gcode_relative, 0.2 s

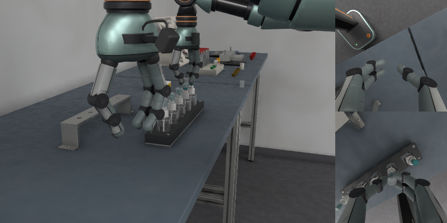R 426 -221 969, 0 0 -100, -61 -79 0, 10, tips 0 -15 145, 12 12 147, -12 12 146. L 421 334 1013, 0 0 -100, 60 80 0, 26, tips 0 22 146, 12 -21 146, -12 -21 147. Base. Camera 283 778 1164, 18 -94 -28, -98 -19 0

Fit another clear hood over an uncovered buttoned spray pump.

T1 G91 G1 X-0.1 Y0.1 Z-4.9 A0.0 B0.0 C0.0 S0.0
T2 G91 G1 X0.0 Y0.0 Z0.0 A0.0 B0.0 C0.0 S26.1
